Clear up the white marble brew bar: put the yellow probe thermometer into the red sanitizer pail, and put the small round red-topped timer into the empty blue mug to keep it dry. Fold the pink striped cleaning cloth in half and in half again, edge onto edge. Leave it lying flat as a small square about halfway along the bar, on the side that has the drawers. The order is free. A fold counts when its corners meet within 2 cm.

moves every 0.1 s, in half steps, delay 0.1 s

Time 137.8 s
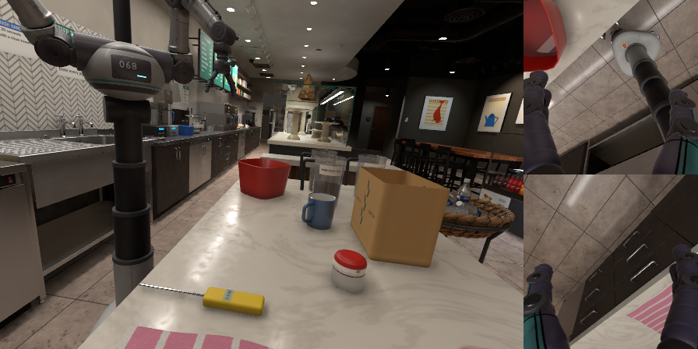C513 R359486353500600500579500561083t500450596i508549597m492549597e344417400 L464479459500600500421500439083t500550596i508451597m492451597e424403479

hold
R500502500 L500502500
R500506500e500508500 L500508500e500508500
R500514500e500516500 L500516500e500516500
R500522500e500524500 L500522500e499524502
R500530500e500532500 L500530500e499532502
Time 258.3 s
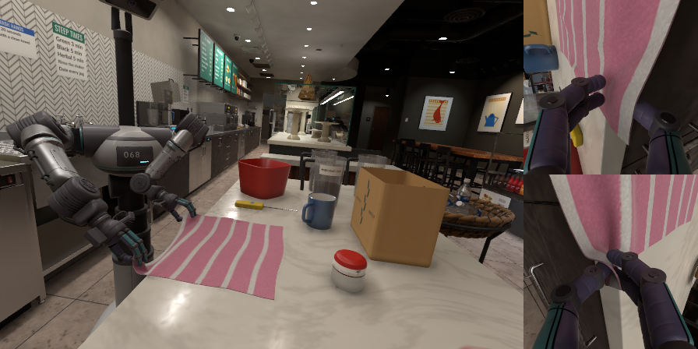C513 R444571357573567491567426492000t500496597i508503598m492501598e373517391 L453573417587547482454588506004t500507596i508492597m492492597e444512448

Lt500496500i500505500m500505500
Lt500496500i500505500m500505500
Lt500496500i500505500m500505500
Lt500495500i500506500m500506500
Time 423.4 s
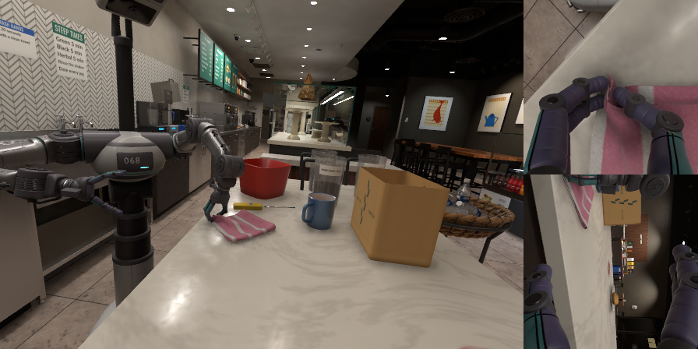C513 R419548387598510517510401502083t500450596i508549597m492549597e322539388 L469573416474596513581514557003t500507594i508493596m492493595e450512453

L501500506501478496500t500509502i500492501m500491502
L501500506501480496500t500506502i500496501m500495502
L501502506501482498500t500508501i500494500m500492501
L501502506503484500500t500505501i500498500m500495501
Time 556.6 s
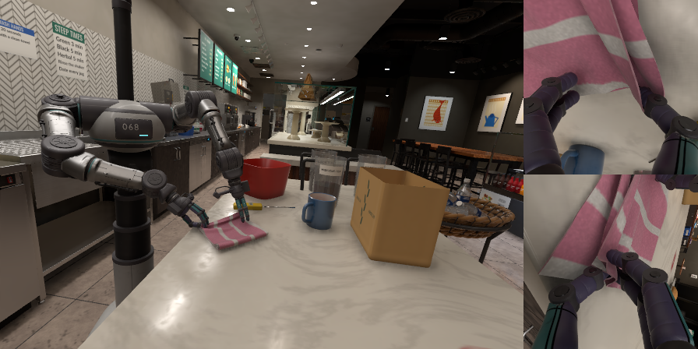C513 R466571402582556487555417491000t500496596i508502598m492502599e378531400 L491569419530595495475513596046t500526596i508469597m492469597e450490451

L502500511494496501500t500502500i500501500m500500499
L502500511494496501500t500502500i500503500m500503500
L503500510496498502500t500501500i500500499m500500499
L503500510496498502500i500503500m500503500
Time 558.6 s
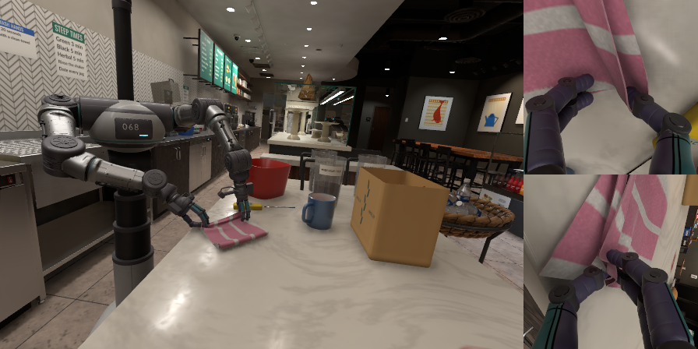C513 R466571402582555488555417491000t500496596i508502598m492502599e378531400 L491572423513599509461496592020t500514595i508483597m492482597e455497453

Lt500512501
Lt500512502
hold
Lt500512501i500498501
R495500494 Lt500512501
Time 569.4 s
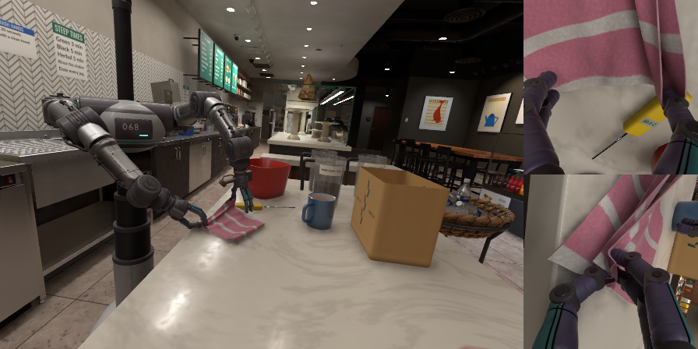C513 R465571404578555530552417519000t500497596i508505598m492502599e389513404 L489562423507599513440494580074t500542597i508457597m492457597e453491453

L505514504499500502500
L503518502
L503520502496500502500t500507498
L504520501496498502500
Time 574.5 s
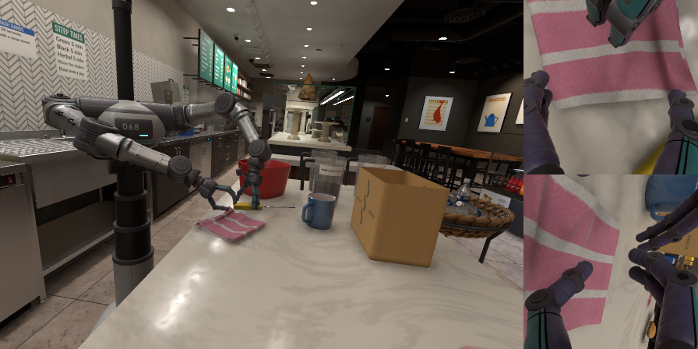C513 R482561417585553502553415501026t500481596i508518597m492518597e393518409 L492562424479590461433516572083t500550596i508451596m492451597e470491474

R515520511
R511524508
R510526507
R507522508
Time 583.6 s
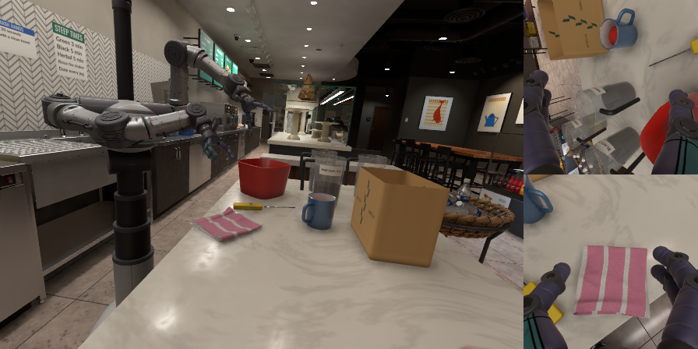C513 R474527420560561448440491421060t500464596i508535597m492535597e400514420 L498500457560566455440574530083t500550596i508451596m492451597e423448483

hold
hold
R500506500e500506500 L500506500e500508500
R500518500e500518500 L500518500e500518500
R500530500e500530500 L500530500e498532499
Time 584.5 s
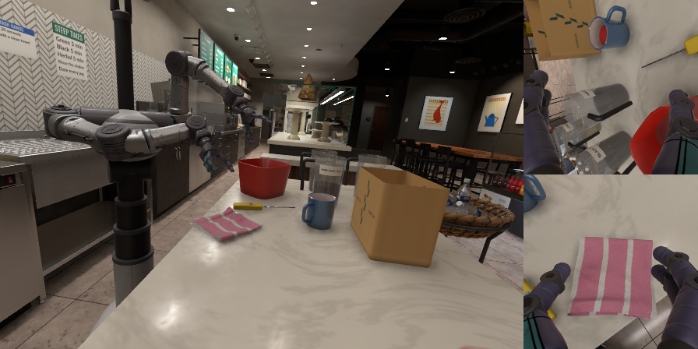C513 R474539420560561448440491421060t500464596i508535597m492535597e399525420 L498512458560566455440574530083t500550596i508451596m492451597e424458484

R500540500e502542501 L500540500e500542500
R499540502e502540501 L500540500e498542499
R499544502e500542500 L500544500e500542500
R500542500e500542500 L499542502e500542500
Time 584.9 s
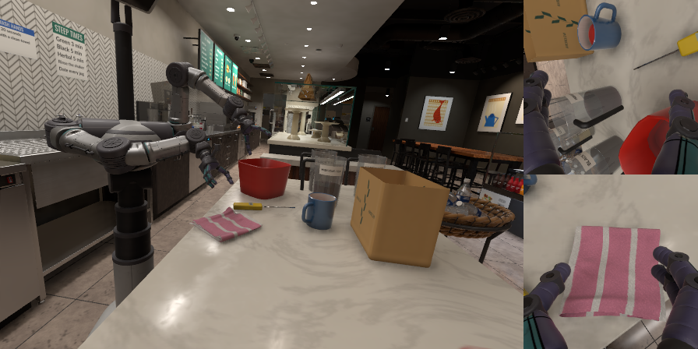C513 R474547420560561448440491421060t500464596i508535597m492535597e399532420 L499520457560566455440574530083t500550596i508451596m492451597e424465484

R500538500e502540501 L497538500e497542500
R500540500e502542501 L498540499e498542499
R500540500e500542500 L500542500e500542500
R500540500e500542500 L500540500e498542499
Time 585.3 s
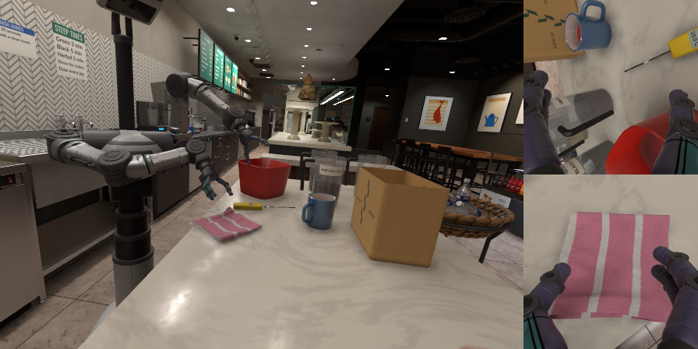C513 R474557420560561448440491421060t500464596i508535597m492535597e399543420 L498530457560566455440574530083t500550596i508451596m492451597e424476484

R499532502e502538501 L500532500e494542495
R497520500e502526501 L500520500e493534492
Le495516496
hold
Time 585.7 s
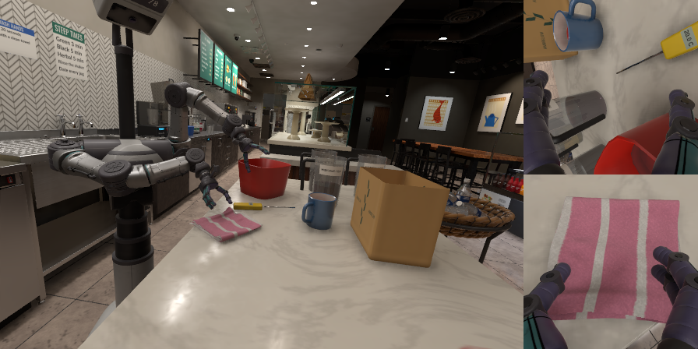C513 R474562420560561448440491421060t500464596i508535597m492535597e400548420 L498535457560567455440574531083t500550596i508451596m492451597e423483483

hold
hold
hold
R500506507502498501500
R498512516502494501500
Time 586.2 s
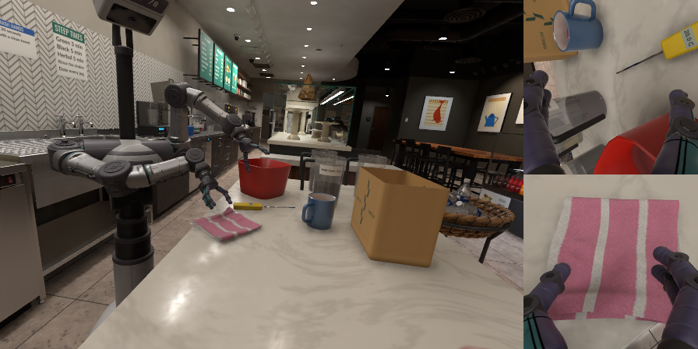C513 R474562420560561448440491421060t500464596i508535597m492535597e399549420 L498535457560566455440574530083t500550596i508451596m492451597e423483483

R497516520500490500500
R496520519500488500500
R498524513
R500524507
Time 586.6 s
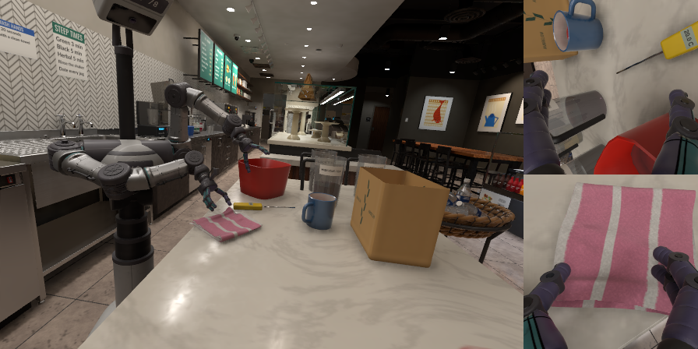C513 R474566424563562453446491417060t500464596i508535597m492535597e399552419 L498535457560566455440574530083t500550596i508451596m492451597e423483483

R500524503
R499522502
R500520500
R500516500
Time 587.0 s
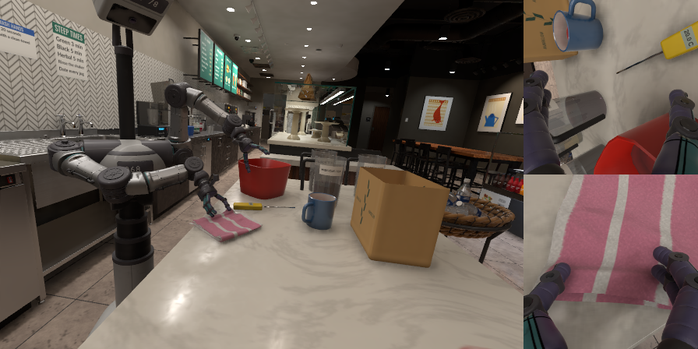C513 R474571425563562453446491416060t500464596i508535597m492535597e398554419 L498535457560566455440574530083t500550596i508451596m492451597e423483483

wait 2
R500502500
hold
R500502500500498500500
R507502498500494500500t500499501
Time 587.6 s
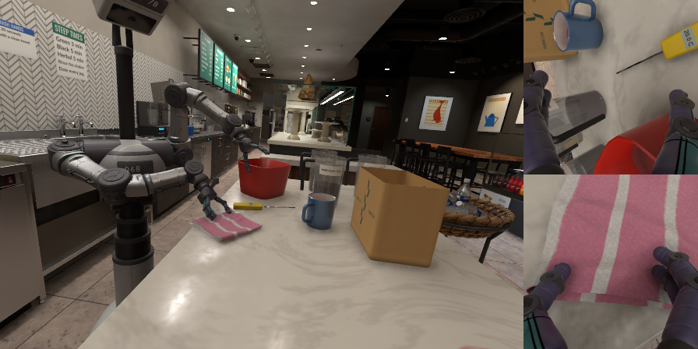C513 R474572425563561453446492416060t500464596i508535597m492535597e398555419 L498535457560566455440574530083t500550596i508451596m492451597e423483483

R512500494498490499500
R517500490497486498500
R521502485497482498500
R515502479498482496500
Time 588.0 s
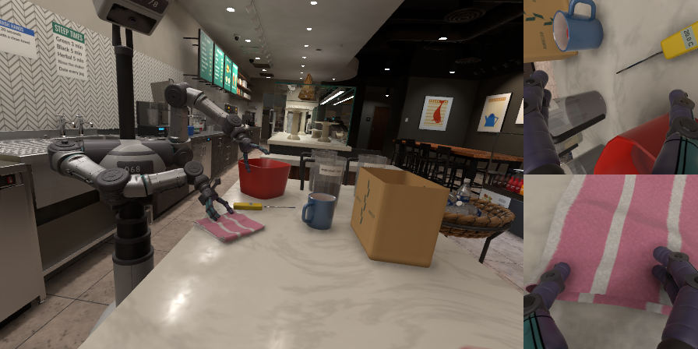C513 R476572424568560458453491412060t500464596i508535597m492536597e398554418 L498535457560566455440574530083t500550596i508451596m492451597e423483483

R507502470498484496500
R498502459498486499500 L500500500
R489502450498488499500t500501500
R486502445498488499500
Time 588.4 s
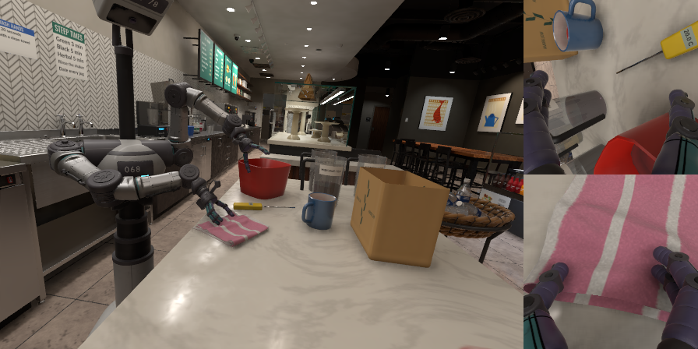C513 R478572417574558465463492408062t500462596i508535597m492535597e395555414 L498535458560566455440574530083t500550596i508451596m492451597e423483483

R484502444497488498500t500502499e470512463
R484502444497490498500
R484502441500490497500
R484502441498490499500t500502500 L500500500
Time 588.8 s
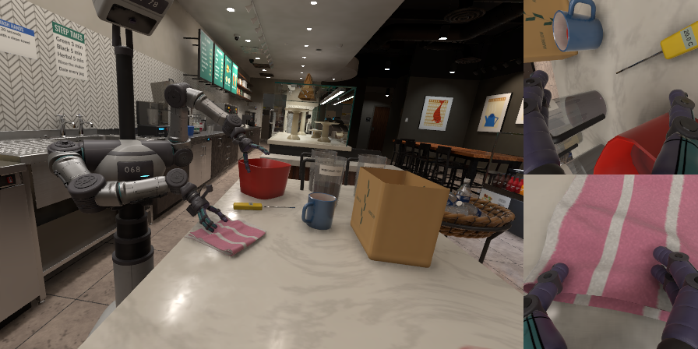C513 R474572404578556472471492405061t500463595i508535597m492535597e387556404 L498535458560566455440574530083t500550596i508451596m492451597e423483483

R485500442498490499500
R485500442498490499500t500502501
R485502442498490496500
R484502444498490496500t500502501
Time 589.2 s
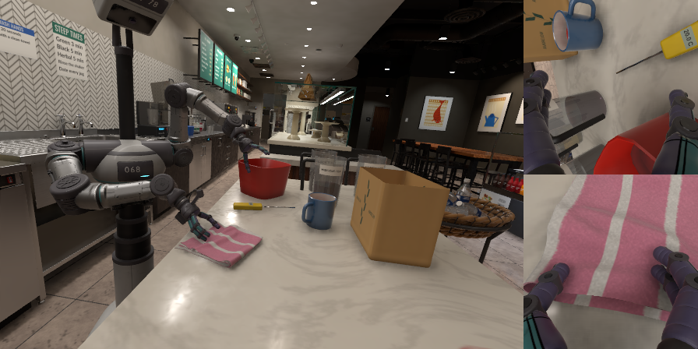C513 R472572392581554477478491403060t500464596i508535597m492535597e382555398 L498535458560566455440574530083t500550596i508451596m492451597e423483483

R484502444500492497500
R485502442498492499500m500501500
R485502442498492499500t500502500
R485502442498492499500
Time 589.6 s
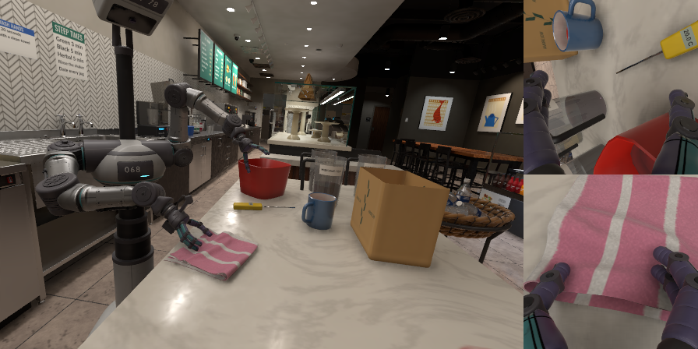C513 R469572381583553482484491402060t500464596i508535597m492535597e378554395 L498535458560566455440574530083t500550596i508451596m492451597e423483483

R485502442500492497500
R485502442500492497500
R486502445498492496500
R488502452497492498500
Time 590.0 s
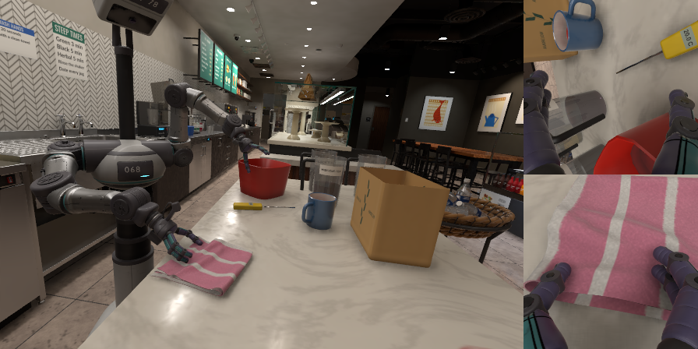C513 R466572369585551487490491401059t500465596i508535597m492535597e377553394 L498535458560566455440574530083t500550596i508451596m492451597e423483483

R491502461498494499500
R495502479
hold
hold
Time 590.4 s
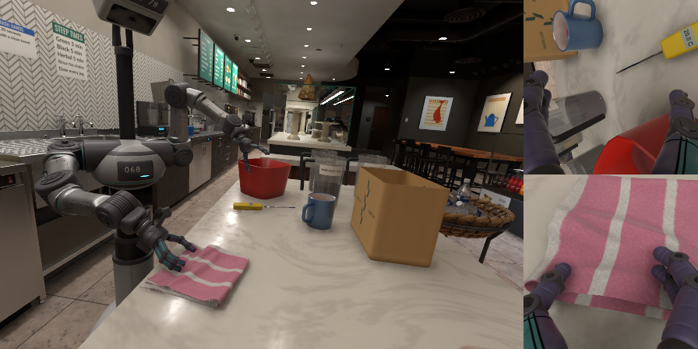C513 R465572364586550489492491401060t500465596i508535597m492535597e379552395 L498535458560566455440574530083t500550596i508451596m492451597e423483483

Rt500501500
R500500497
R498488499m500500499
R500474500
R501458506t500499500
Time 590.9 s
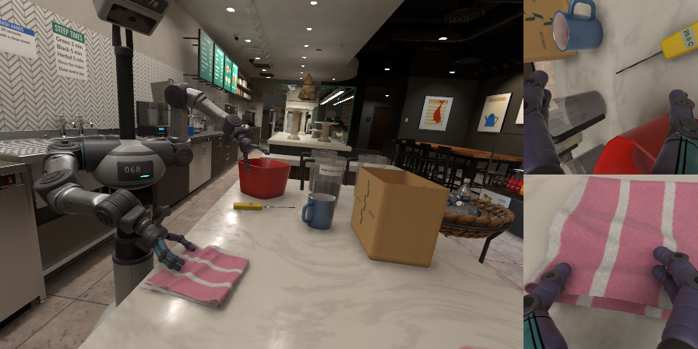C513 R465570364586550489492491401059t500465596i508535597m492535596e379551394 L498535457560566455440574530083t500550596i508451596m492451597e423483483

R500452517m500500501
R502462541m500500501e484494488
R505480568
R507490589
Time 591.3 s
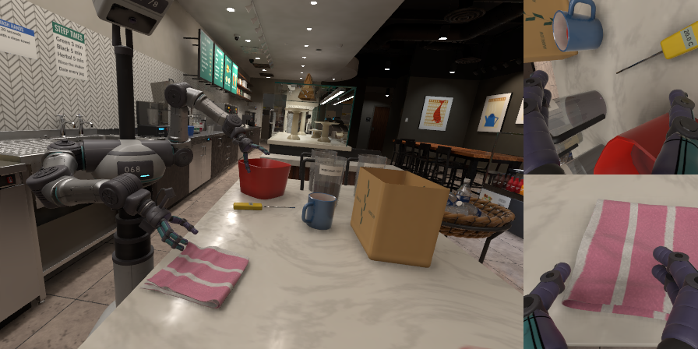C513 R465562372586550489492490401060t500464596i508535597m492535597e376549392 L498535458560566455440574530083t500550596i508451596m492451597e423483483

R506494604
R507494609
R508496608e515514511
R511496607
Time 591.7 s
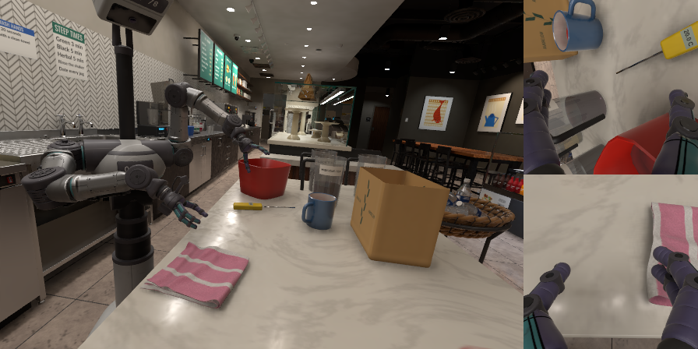C513 R466561395586550489492490401060t500464596i508535597m492535597e376550392 L498535458560566455440574530083t500550596i508451596m492451597e423483483

R515496605502498501500
R521500600502490507500
R529502596505482511500
R536504593507478515500
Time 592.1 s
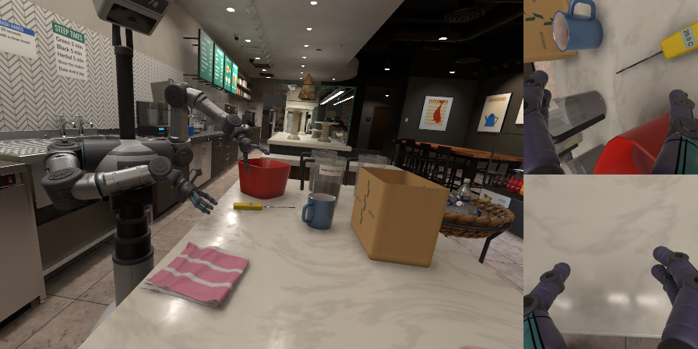C513 R470561414585553493497491400060t500464596i508535597m492535597e381551396 L498535458560566455440574530083t500550596i508451596m492451597e423483483

R537506592507476515500e555488550
R538506590507476515500e550492557
R538506587507476515500
R535504575505480514500
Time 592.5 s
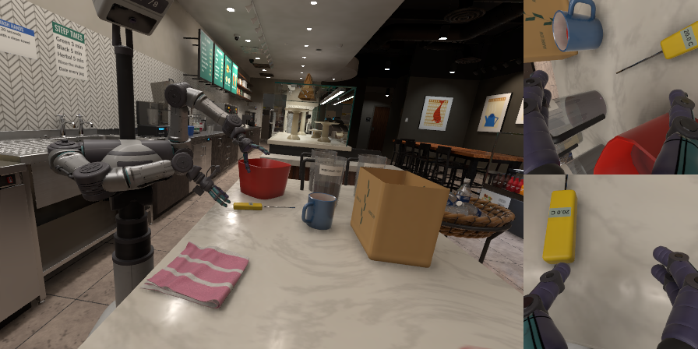C513 R477563433578562510515497401060t500464596i508535597m492535597e392548407 L498535458560566455440574530083t500550596i508451596m492451597e423483483

R525504558503486510500
R514500532502492504500
R505500511502496501500
hold
